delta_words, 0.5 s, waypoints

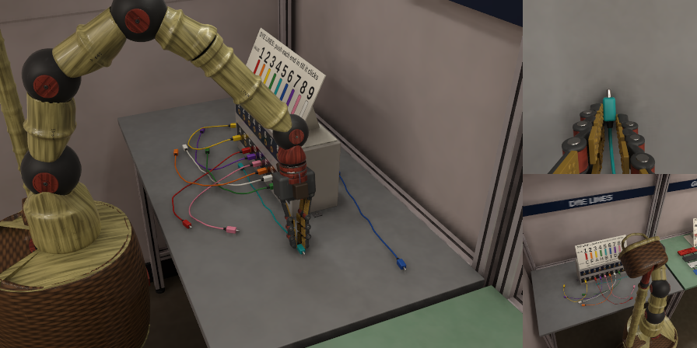R 67 861 1094, 6 99 -16, -93 0 -36, 13. Base. Camera 1737, -1 52 85, 100 3 0

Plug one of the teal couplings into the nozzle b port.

R left 1 up 36 near 5 ccw 1 close 13
